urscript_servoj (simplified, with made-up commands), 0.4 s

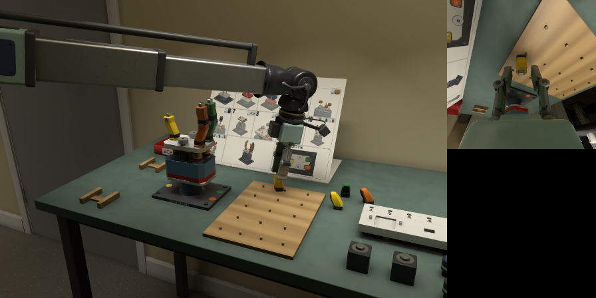R joints 42 80 209 209 2 -90 11, 674 -546 64, -10 14 -99, -80 -60 0, 37. Torso joints 706. Base. Camera -176 -850 456, 82 45 -35, 47 -88 -2
servoj([0.7292, 1.4027, 0.209, 0.209, 0.0372, -1.5679, 0.1983])
rq_move(157)
set_torso([0.706])
set_base([0.000, 0.000, 0.0000])

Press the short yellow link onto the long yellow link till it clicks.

servoj([0.7290, 1.3937, 0.210, 0.210, 0.0379, -1.5579, 0.2021])
set_base([0.000, 0.000, 0.0003])
